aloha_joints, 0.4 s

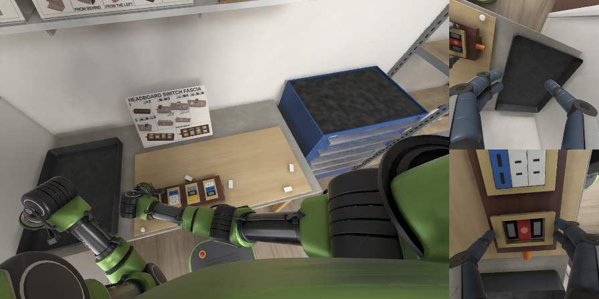R joints -63 25 62 -38 -71 -111, 398 254 75, 0 -1 -100, -100 -1 0, 96, tips 0 -57 146, 12 56 147, -12 56 147. L joints 30 -7 139 -44 -101 -122, 334 466 291, 16 19 -97, -26 96 14, 70, tips 0 44 146, 12 -43 146, -12 -43 147. Torso joints 752. Base. Head -14 59. Camera 98 -14 922, 50 -13 -86, -24 -97 0
[0.516, -0.125, 2.431, -0.767, -1.757, -2.127, 0.55, 0.000, 0.044, 0.146, 0.012, -0.043, 0.146, -0.012, -0.043, 0.147, -1.096, 0.440, 1.088, -0.655, -1.237, -1.931, 0.76, 0.000, -0.057, 0.146, 0.012, 0.056, 0.147, -0.012, 0.056, 0.147, 0.752, 0.000, 0.000, 0.000, -0.243, 1.029]

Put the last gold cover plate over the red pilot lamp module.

[0.516, -0.125, 2.431, -0.767, -1.757, -2.127, 0.55, 0.000, 0.044, 0.146, 0.012, -0.043, 0.146, -0.012, -0.043, 0.147, -1.097, 0.444, 1.055, -0.661, -1.215, -1.911, 0.65, 0.000, -0.052, 0.146, 0.012, 0.052, 0.147, -0.012, 0.051, 0.147, 0.752, 0.000, 0.000, 0.000, -0.240, 1.029]
